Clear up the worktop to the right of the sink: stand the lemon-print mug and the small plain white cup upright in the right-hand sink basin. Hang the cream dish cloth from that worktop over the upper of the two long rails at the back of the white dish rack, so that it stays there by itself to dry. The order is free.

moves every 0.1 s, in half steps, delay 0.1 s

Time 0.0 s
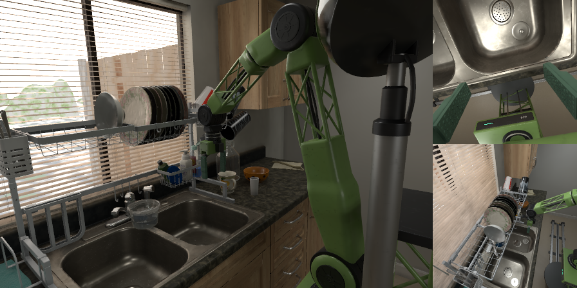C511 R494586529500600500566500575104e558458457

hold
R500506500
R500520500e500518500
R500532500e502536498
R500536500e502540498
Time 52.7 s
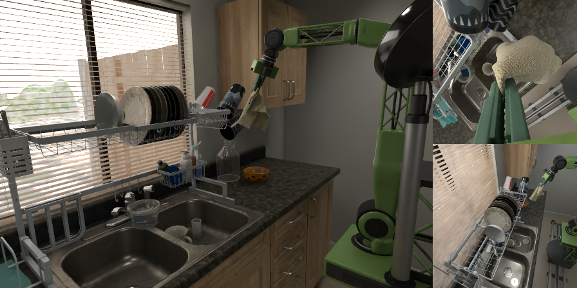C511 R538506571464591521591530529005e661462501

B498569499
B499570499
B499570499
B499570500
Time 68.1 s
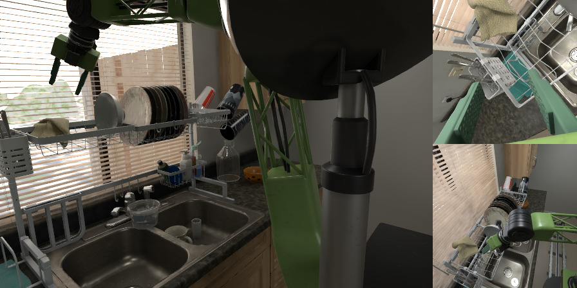C511 R385495462447581525583545532060e522464398

done
